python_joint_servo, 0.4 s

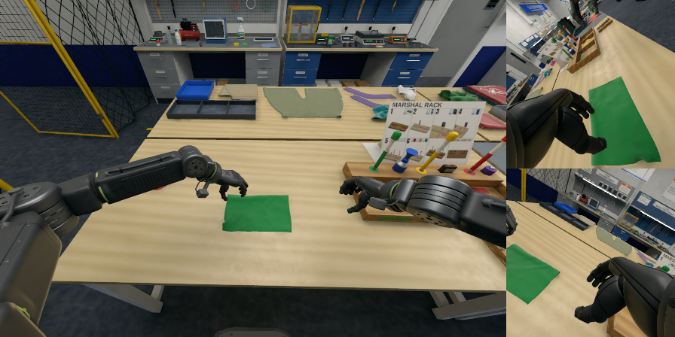R joints 50 88 -61 138 50 -49 68, 430 -259 215, 9 26 -96, 100 -1 9, 44, tips 12 11 105, 18 68 105, 3 68 105, -11 68 102, -24 69 92. L joints 71 41 -85 99 85 -49 -17, 507 63 131, 0 0 -100, -33 94 0, 44, tips 13 -11 105, 18 -67 106, 3 -68 105, -11 -68 102, -24 -69 92. Torso joints 763. Base. Head 0 45. Camera 135 -2 635, 71 0 -71, 0 -100 0
right.servo_j([0.870, 1.535, -1.056, 2.404, 0.879, -0.855, 1.190])
right.gripper.move(0.044)
right.move_thumb(0.012, 0.011, 0.105)
right.move_index(0.018, 0.068, 0.105)
right.move_middle(0.003, 0.068, 0.105)
right.move_ring(-0.011, 0.068, 0.102)
right.move_little(-0.024, 0.069, 0.092)
left.servo_j([1.238, 0.716, -1.483, 1.726, 1.481, -0.853, -0.296])
left.gripper.move(0.044)
left.move_thumb(0.013, -0.011, 0.105)
left.move_index(0.018, -0.067, 0.106)
left.move_middle(0.003, -0.068, 0.105)
left.move_ring(-0.011, -0.068, 0.102)
left.move_little(-0.024, -0.069, 0.092)
torso.move(0.763)
base.move(0.000, 0.000, 0.000)
head.move(-0.001, 0.786)

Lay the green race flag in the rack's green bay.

right.servo_j([0.870, 1.535, -1.056, 2.403, 0.880, -0.854, 1.189])
right.move_ring(-0.010, 0.068, 0.102)
right.move_little(-0.023, 0.069, 0.092)
left.servo_j([1.223, 0.665, -1.488, 1.676, 1.499, -0.851, -0.359])
left.gripper.move(0.043)
left.move_thumb(0.013, -0.012, 0.105)
left.move_middle(0.003, -0.067, 0.105)
left.move_ring(-0.011, -0.067, 0.102)
left.move_little(-0.023, -0.069, 0.092)
